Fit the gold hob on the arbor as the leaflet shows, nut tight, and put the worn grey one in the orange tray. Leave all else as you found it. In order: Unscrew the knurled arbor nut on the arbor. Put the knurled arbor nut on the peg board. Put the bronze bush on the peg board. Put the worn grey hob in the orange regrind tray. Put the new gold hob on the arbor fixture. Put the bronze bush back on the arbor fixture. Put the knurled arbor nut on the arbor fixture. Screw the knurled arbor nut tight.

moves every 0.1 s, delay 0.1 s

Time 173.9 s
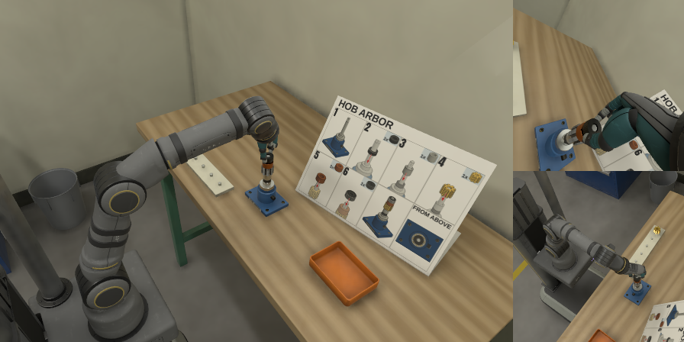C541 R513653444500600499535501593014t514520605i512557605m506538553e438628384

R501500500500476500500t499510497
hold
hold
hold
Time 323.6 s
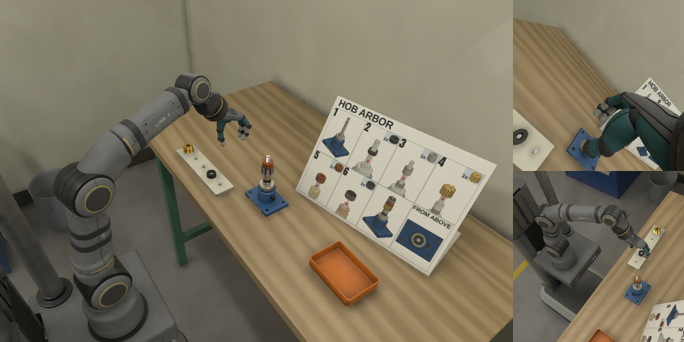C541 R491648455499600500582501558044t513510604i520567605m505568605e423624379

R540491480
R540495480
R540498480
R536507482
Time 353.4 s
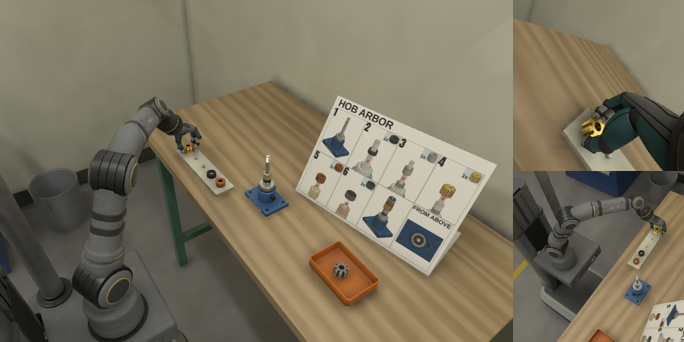C541 R450688497499600500571501571030t513516605i520558606m505558605e430630399

Ri499496499m500496498
Rt501512498i499494499m500494499
hold
hold
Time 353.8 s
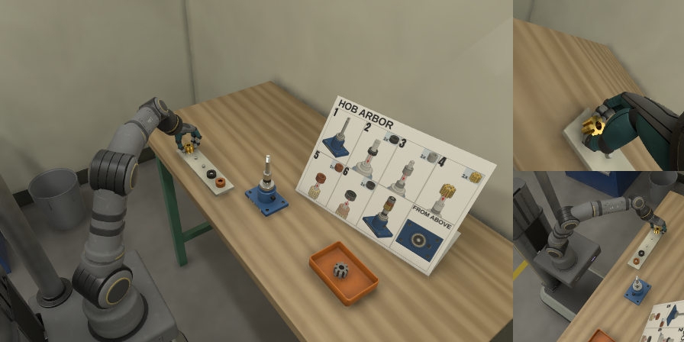C541 R450688497499600500571501571027t513519604i520559605m505559605e430630399

Rm500494498
hold
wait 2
R501496499
R501492499
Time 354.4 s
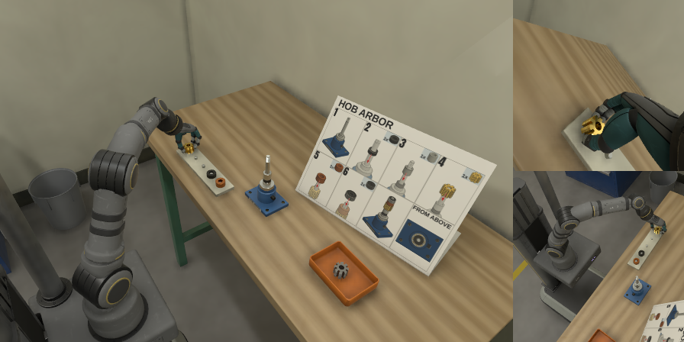C541 R450688497499600500571501571027t513519604i520559605m505559605e430630399

R501489499
R501487499
R501484500500501500500
R501480500
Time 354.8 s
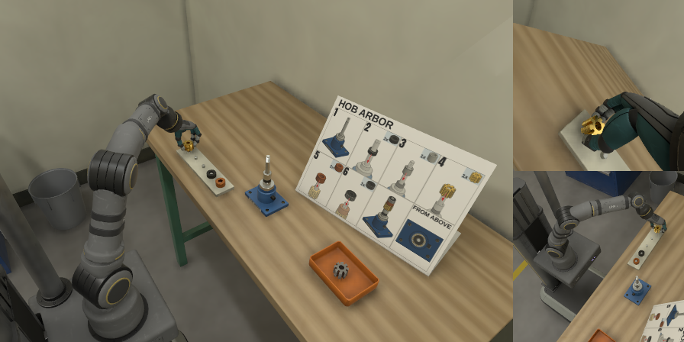C541 R450685497499600500571501571027t513519604i520559605m505558605e430630398

R501475499500502500500
R504470496500502500500
R512465491500502500500
R520463485500502500500
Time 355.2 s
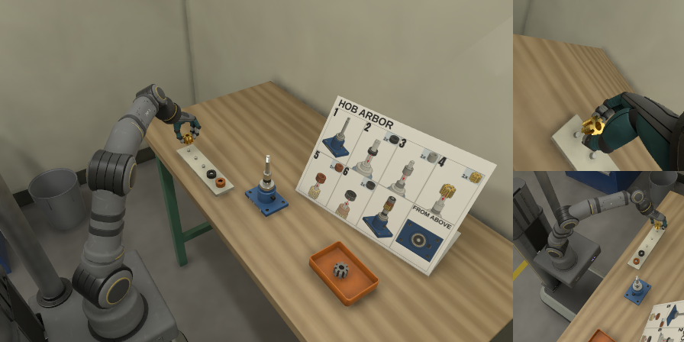C541 R451676497499600500572501569027t513519604i520559605m505558605e429630398

R528465477500502500500t499512498
R531468472500503500500
R534472468
R535473468500502500500
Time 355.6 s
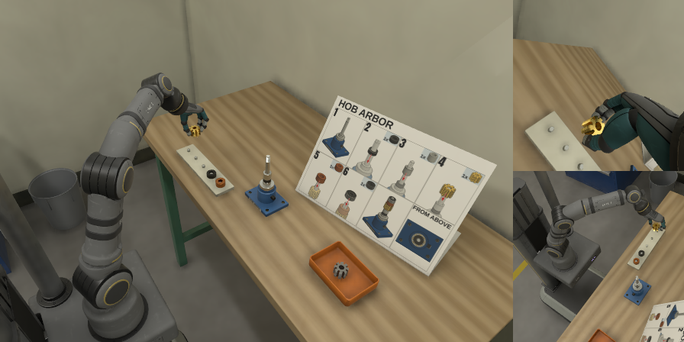C541 R459665489499600500574501567027t512519605i520558605m505559605e429628393

R536472467500502500500
R535470468499502500500
R535469468499502500500
R536469468500502500500
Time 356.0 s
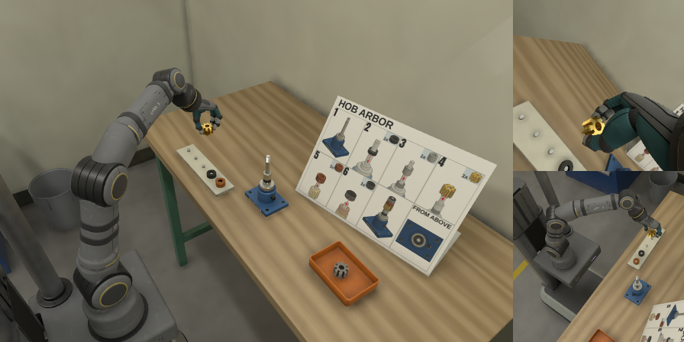C541 R471656479499600500576501566027t512519605i520558605m505559605e428626387

R537470468500502500500
R537471467500503500500
R537475467
R539480466500503500500t501512497i500494499
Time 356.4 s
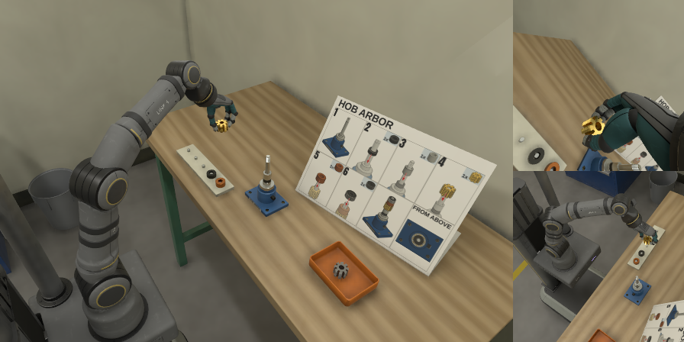C541 R483646468499600500577501564027t512519605i520558605m505559605e428626385

R541488467
R543494467500503500500
R542497469
R541498469500502500500
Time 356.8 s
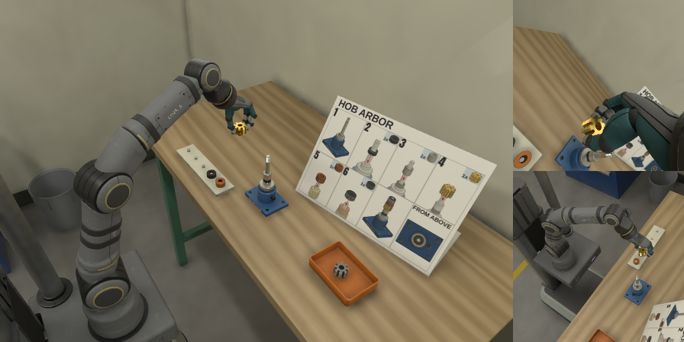C541 R496642457499600500579501561027t512519604i521558605m505559605e431626383

R537498472500502500500
R534499474500502500500
R529503478499503500500
R523507482
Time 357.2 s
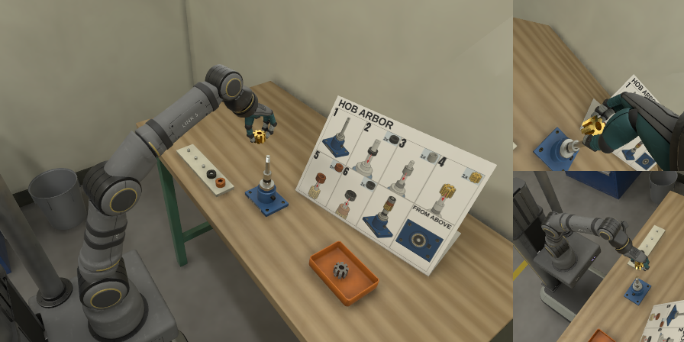C541 R509641447499600500580501560027t512519604i521558605m505559605e435627383

R515512488500502500500
R508516493500502500500t502512498
R503515497
R501512499
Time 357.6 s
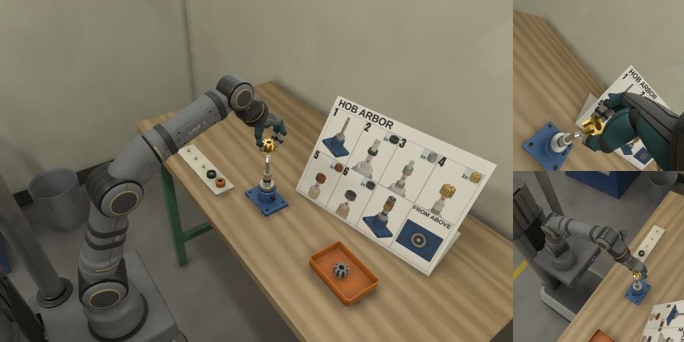C541 R514645443498600500582501558027t513519605i521558605m505559605e436627382

R500507499
R500503500
hold
hold
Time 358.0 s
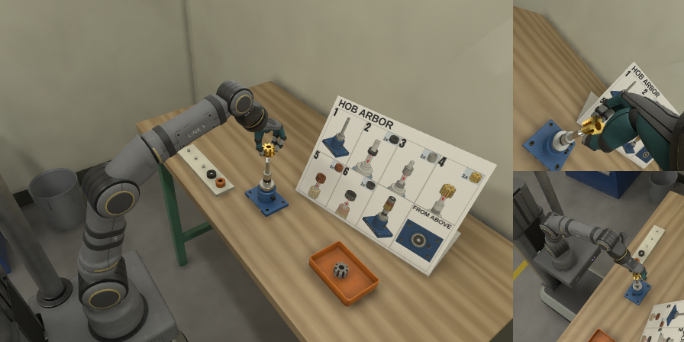C541 R514648443499600500582501557027t513519605i521558606m505559605e435626381

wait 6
R500501500
R500502500
R499503500
R499503500
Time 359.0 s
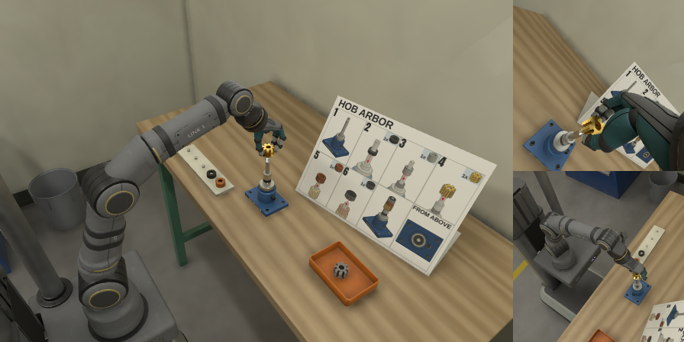C541 R513648443499600500582501557027t513519605i521558606m505559605e434626381

hold
R501502499
R501502499
R502503499
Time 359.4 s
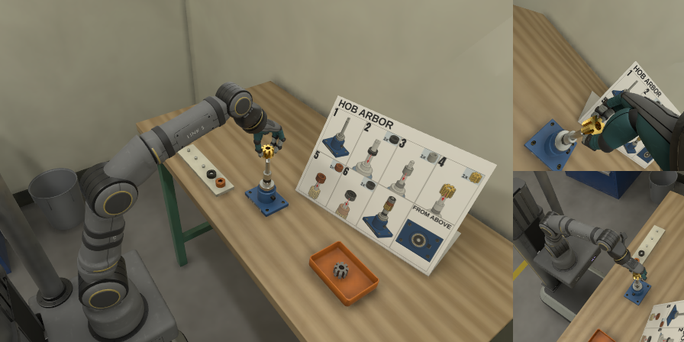C541 R513649443499600500582501557027t513519605i521558606m505559605e434626381

R501503499
R501503499
R500503499
R500503499
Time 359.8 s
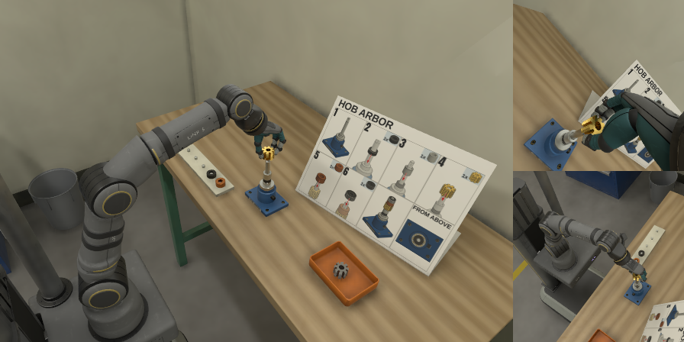C541 R513651443499600500582501557027t513519605i521558606m505559605e433626381

R501503500
R501503500
R501504500
R500504500
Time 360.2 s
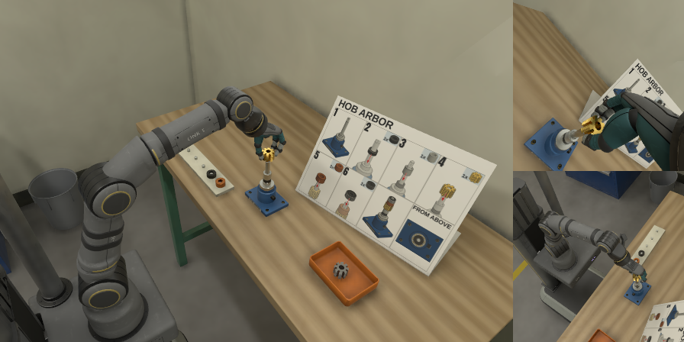C541 R513652443499600500582501557027t514519605i521558606m505559605e433626380

R500505500
R500506500
R500507501
R501507500
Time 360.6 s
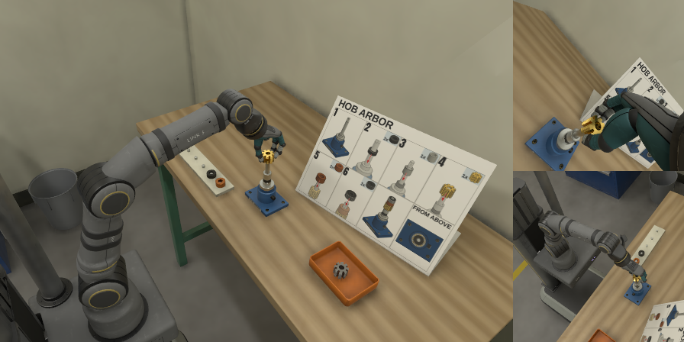C541 R513654443499600500582501557027t514519605i521558606m505559605e433626380

R501506500
R501506499
R501506500
R501507500
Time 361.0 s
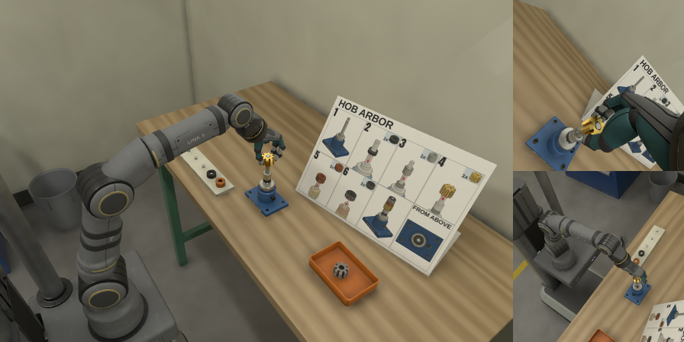C541 R513656443499600500582501557027t514519605i521558606m505559605e432626380

R501507500
R501508499
R500507499
R500507499
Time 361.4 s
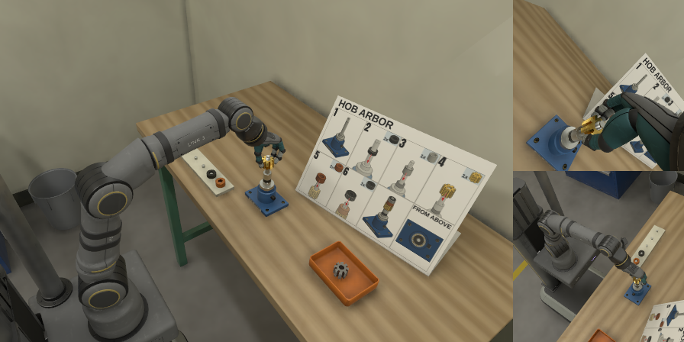C541 R514659443499600500582501557027t514519605i521558606m505559605e432626380

R500507500
R501507500
R500507500
R500506500
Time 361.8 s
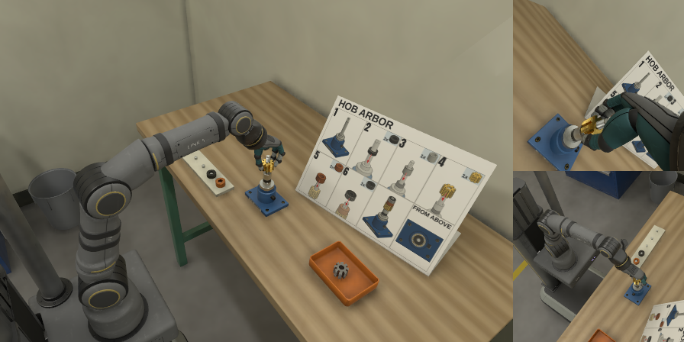C541 R513661443499600500582501557027t514519605i521558606m505559605e431625380

R500505500
R500504500
R500504500
R501504500t499512497i498494498
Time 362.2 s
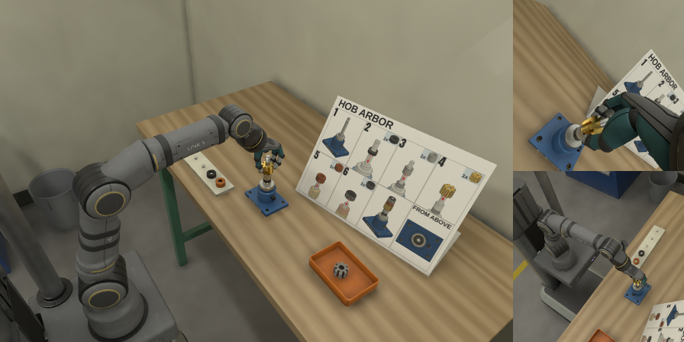C541 R513663443499600500582501557027t514519605i521558606m505559605e431625379

R502504500
R502504500
hold
hold
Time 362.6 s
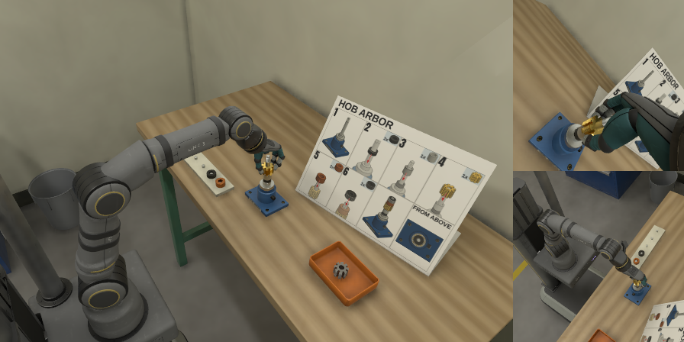C541 R513664443499600500582501557027t513519605i520558605m505558605e431625379

R501500500
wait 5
R500500499t500509498i500496499m500496499
Rt500502500i500499500m500499500
Rt500499500i500501500m500501500
Rt500498500i500501500m500501500
Rt500498500i500502500m500502500
Rt500498500i500502500m500502500
Rt500495500i499507500m500507500
Rt500493500i500508500m500508500
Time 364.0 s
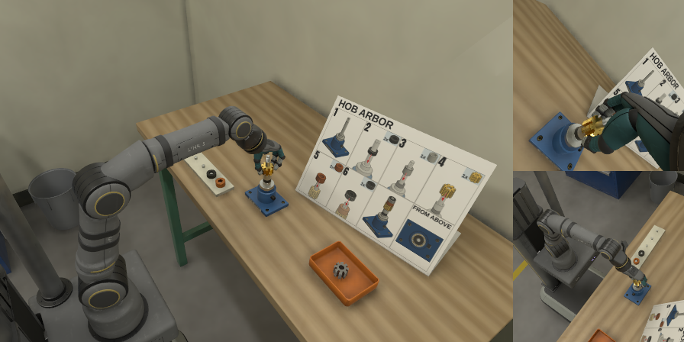C541 R513664443499600500582501557032t513516605i520561605m505561605e431625379

Rt500495500
hold
hold
hold
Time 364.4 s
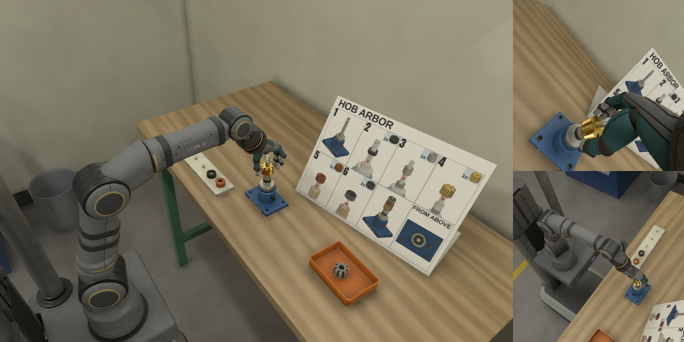C541 R513664443499600500582501557046t513510605i520569605m505569605e431625379

Rm501500500
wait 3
R501492500
R501484500
R501478499
R500477499
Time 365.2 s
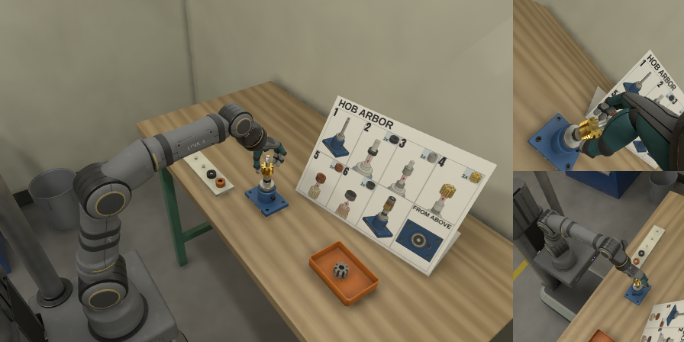C541 R513661443499600500582501557046t513510605i520569605m506569605e431625380

R500477499
R500476499
R500475499
R498475500
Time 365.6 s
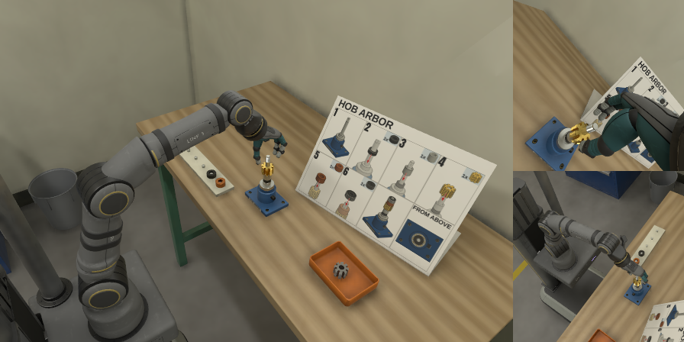C541 R513653443499600500582501557046t513510605i520569605m506569605e432626380

R492477503
R483481507
R471491511
R462502514
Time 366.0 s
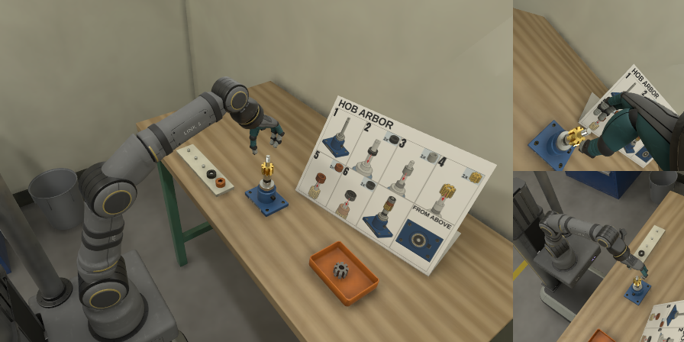C541 R510646444499600500582501557046t513510605i520569605m506569605e433626381

R456512515
R455516516
R456520515
R460525514
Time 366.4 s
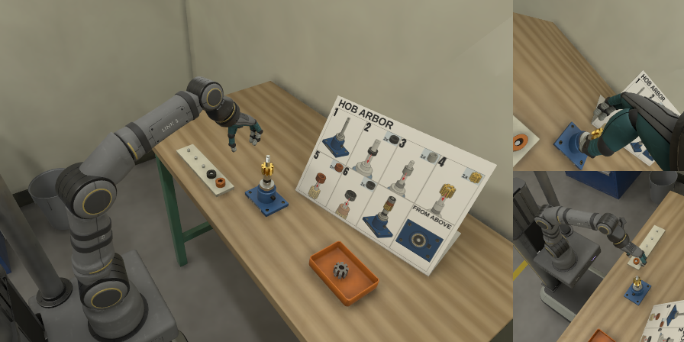C541 R495649450499600500582501557046t513510605i520569605m506569605e424624378

R466533513
R472540512
R478545510
R482546508
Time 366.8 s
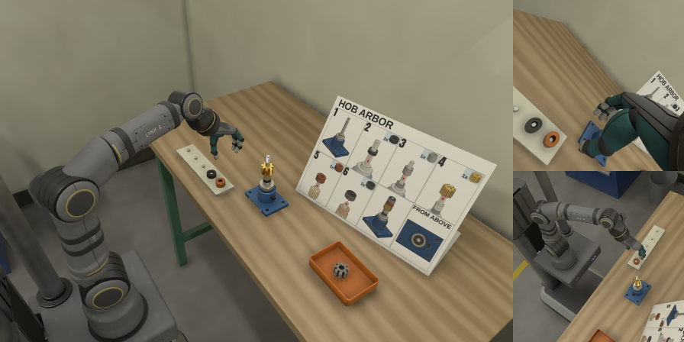C541 R484661454499600500582501557046t513510605i520569605m506569605e417624375

R488544505
R493541503
R497538501
R499534500
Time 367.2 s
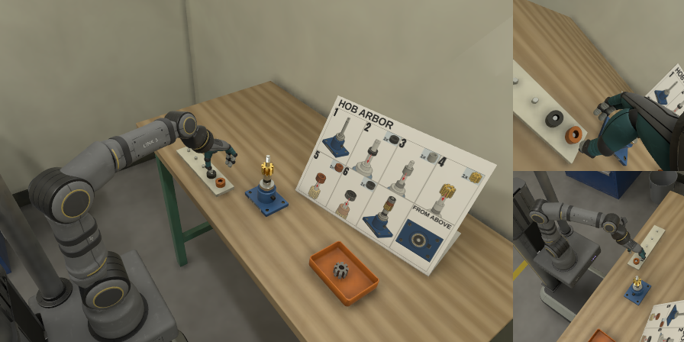C541 R479675456499600500582501557046t513510605i520569605m506569605e415624374

R500529500
R501524500
R501518500
R500513500
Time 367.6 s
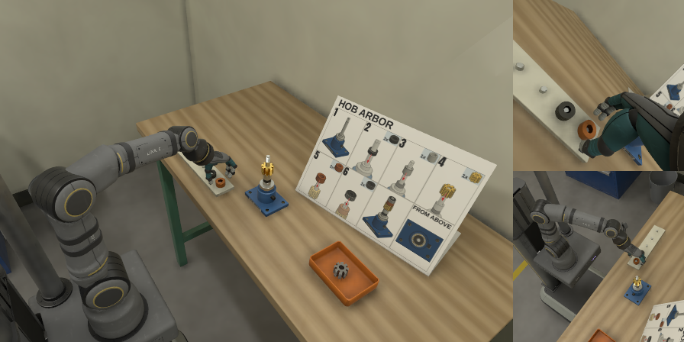C541 R479685456499600499582501557046t513510605i520569605m506569605e415624375

R500507500
hold
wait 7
R501501500t500505500i500495500m500495500
R501502500
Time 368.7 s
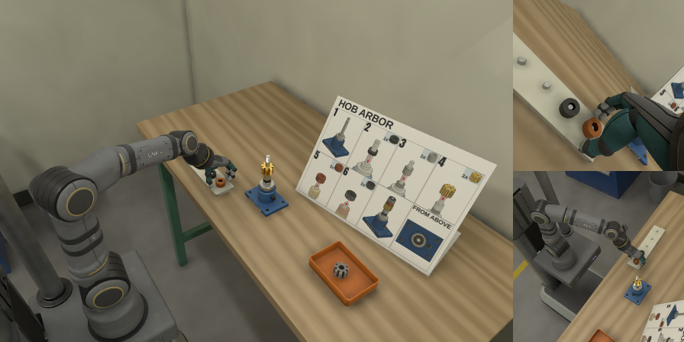C541 R479688456499600500582501557046t513510605i520569605m506569605e416624375

Rt500505500i500495500m500495500
Rt500504500i500495500m500495500
Rt500504500i500495500m500495500
Rt500504500i500495500m500495500
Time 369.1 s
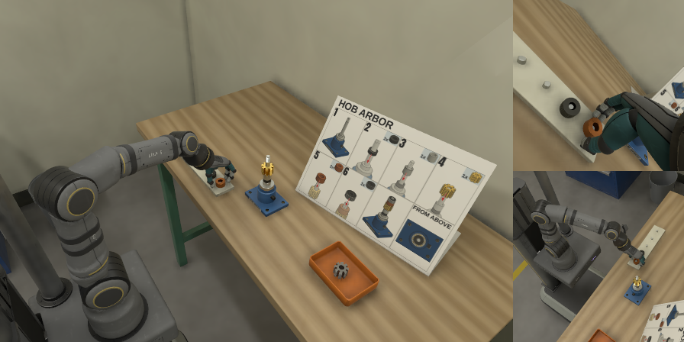C541 R479688456499600500582501557035t513515605i520563605m506563605e416624376

Rt500505500i500495500m500495500
Rt500505500i500495500m500495500
Rt500505500i500495500m500495500
Rt500502499i500499500m500499499
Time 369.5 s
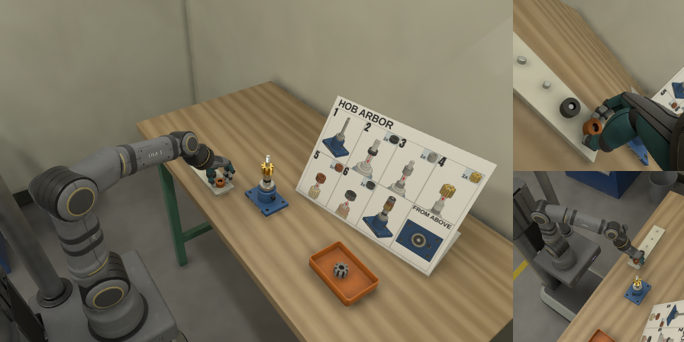C541 R479688456499600500582501557026t513519605i520557605m506558606e416624376

Rt500507498i499499499m499497498
Rt501511497i499497499m499496498
Rt501512497i499495498m500495498
R501499499
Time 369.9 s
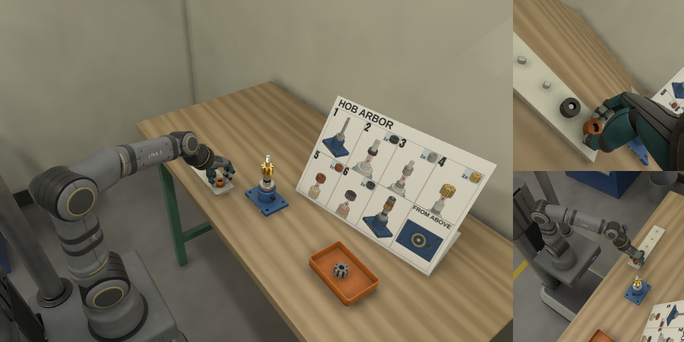C541 R479688456499600500582501557024t513520604i520557605m505557605e416624376

R501496500m500494498
R500493500
R500490500
R500489500
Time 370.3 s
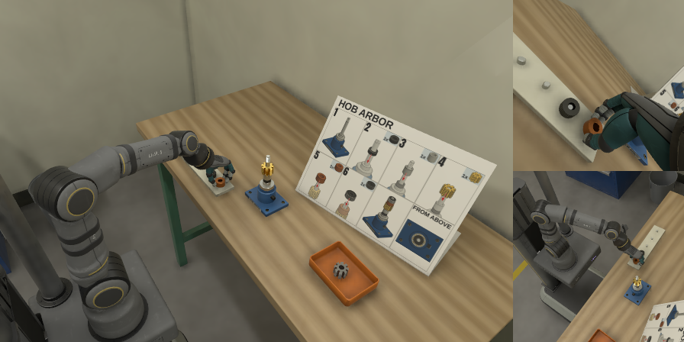C541 R479688456499600500582501557023t513521604i520556605m505557605e416624375

R501485500
R502481500
R502473499
R503467498
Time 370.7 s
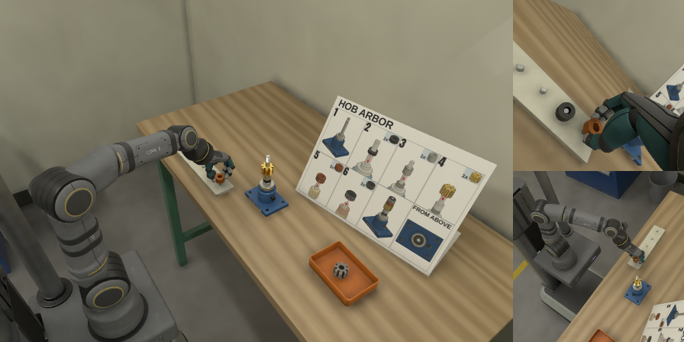C541 R479683456499600500582501557023t513521604i520556605m505557605e415624375

R505460497
R510456496
R516455493
R522456492
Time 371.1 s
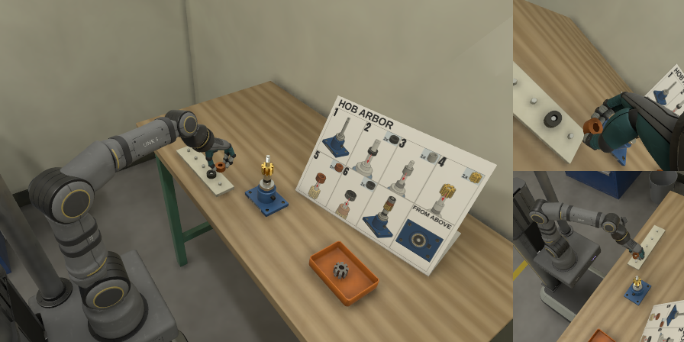C541 R480671456499600500582501557023t513521604i520556605m505557605e415624374

R525457490
R527458490
R528459491
R530461492t499510498i500495499
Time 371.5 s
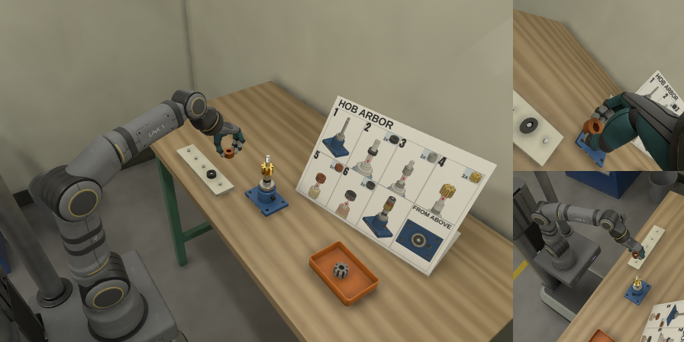C541 R488656453499600500582501557023t513521604i520556605m505557605e419624376

R533467491
R537474487
R540484484
R540493483
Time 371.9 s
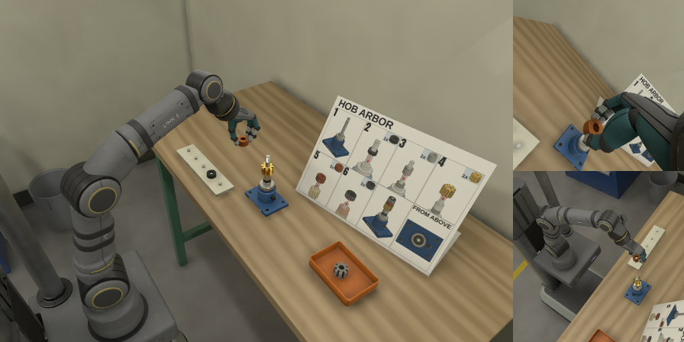C541 R498644450498600500582502557023t512520604i520556605m505557605e427625380

R536501484t502511497i499496499
R530506487
R520511491
R511514495
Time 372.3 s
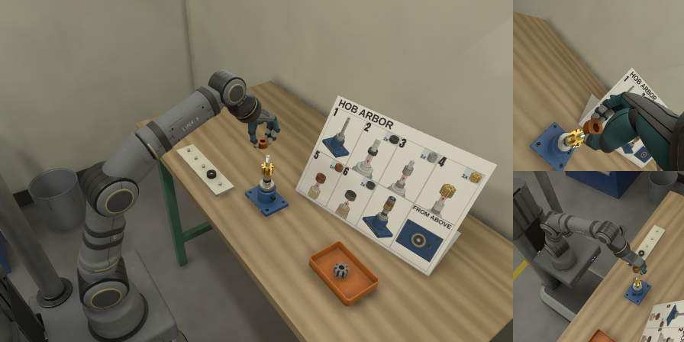C541 R511643444498600500582502557023t512521604i520556605m505557605e434627382

R504515498
R501512499
hold
R500503499
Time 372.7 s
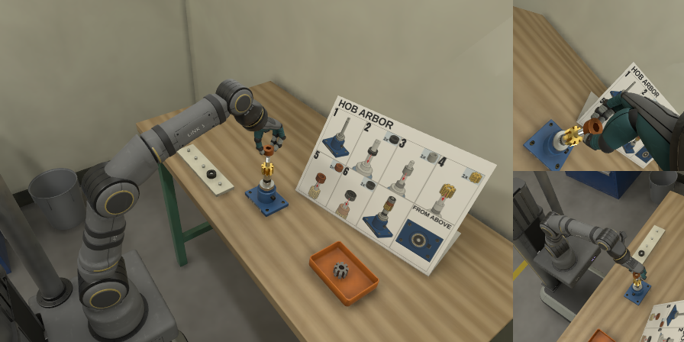C541 R513648443499600500582501557023t513521604i520556605m505557605e434626381

hold
hold
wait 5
R501500501
R501501502
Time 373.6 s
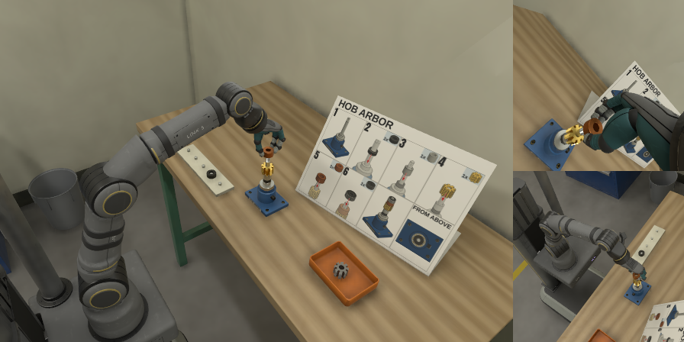C541 R513649443499600500582501557023t513521604i520556605m505557605e434626381

R501502502
R501502502
R501502501
hold
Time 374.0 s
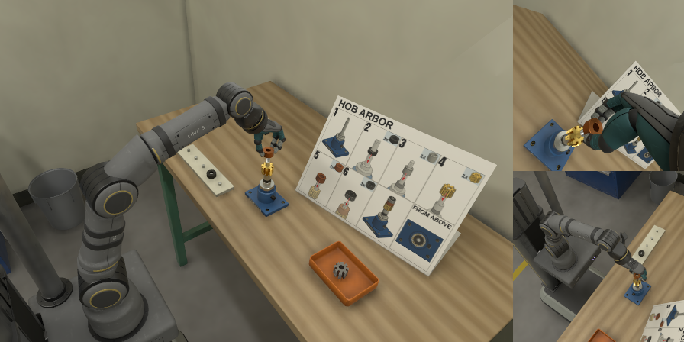C541 R513650444499600500582501557023t513521604i520556605m505557605e434626381

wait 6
R501500499
hold
R500502499
R500502499
R500503499
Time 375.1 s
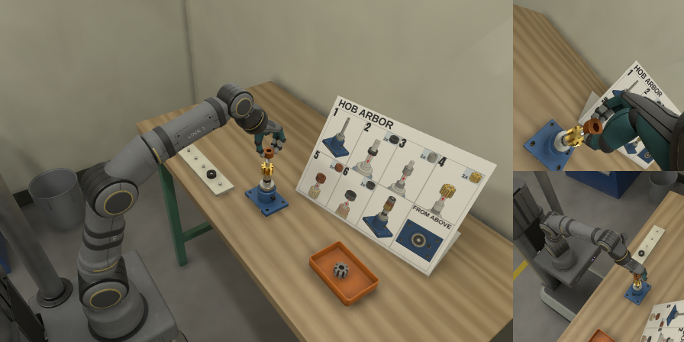C541 R514650444499600500582501557023t513521604i520556605m505557605e434626381

hold
R501503499
hold
R501503500
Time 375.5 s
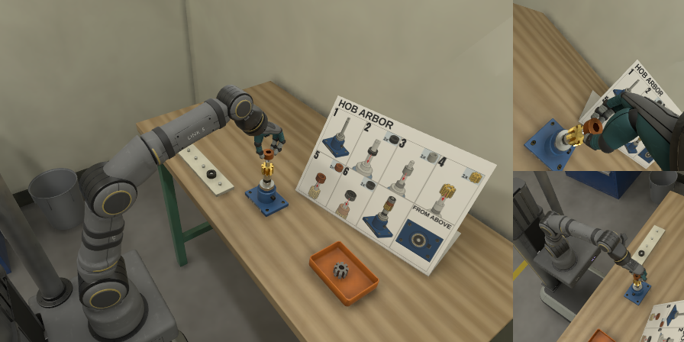C541 R513651443499600500582501557023t513521604i520556605m505557605e433626381

R501503501
R500504501
R500505501
R500506500
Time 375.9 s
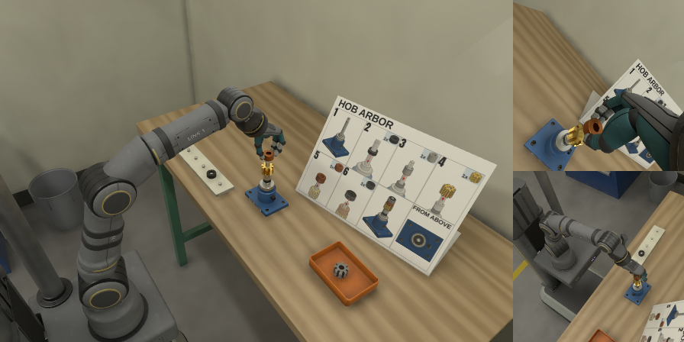C541 R514652444499600500582501557023t513521604i520556605m505557605e433626381

R500506500
R501506500
R501506500
R501505499
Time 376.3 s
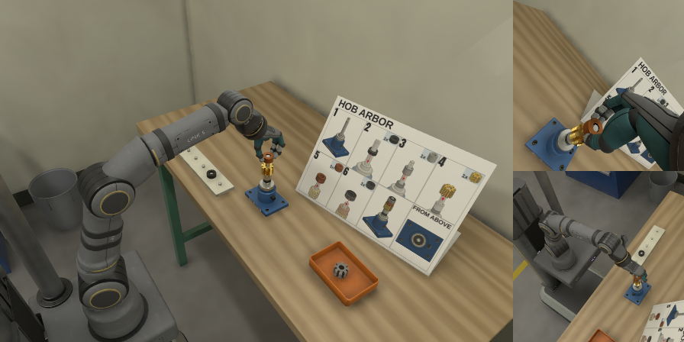C541 R513654444499600500582501557023t513521604i520556605m505557605e433626381

R501505499
R501506499
R501506500
R501506500
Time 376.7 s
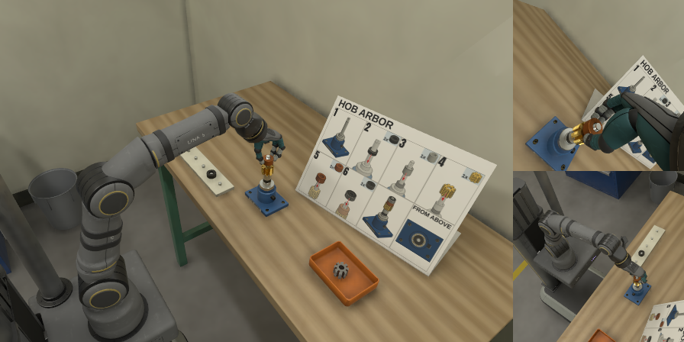C541 R513656444499600500582501557023t513520604i520556605m505557605e432626380

R501505500
R502505501
R501504501
R501504500
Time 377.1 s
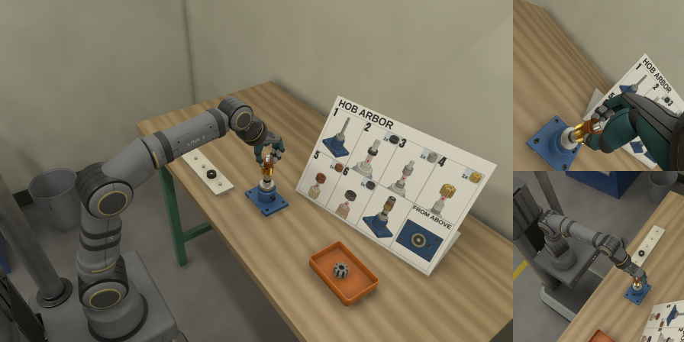C541 R514658444499600500582501557023t513520604i520556605m505557605e432626380

R500504500
R501504500
R501500500
hold
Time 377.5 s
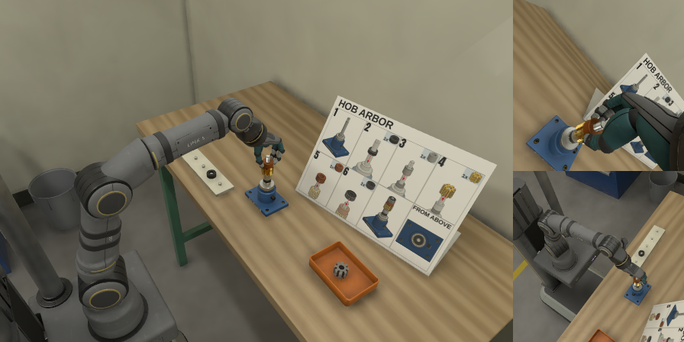C541 R514659444499600500582501557023t513520604i520555605m505556605e432626380

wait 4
Rt500510498
Rt500505499i500498499m500498499
Rt500499500i500501500m500501500
hold
Rt500499500i500502500m500502500
Rt500498500i500502500m500502500
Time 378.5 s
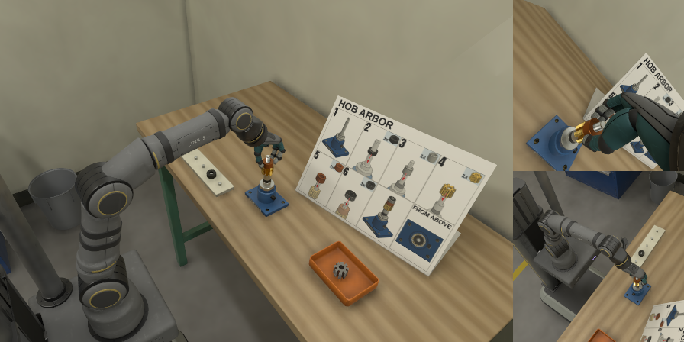C541 R514659444499600500582501557026t513518604i520557605m505558605e432626380

Rt500497500i500504500m500503500
Rt500492500i500509500m500509500
Rt500494500
Ri500506500
hold
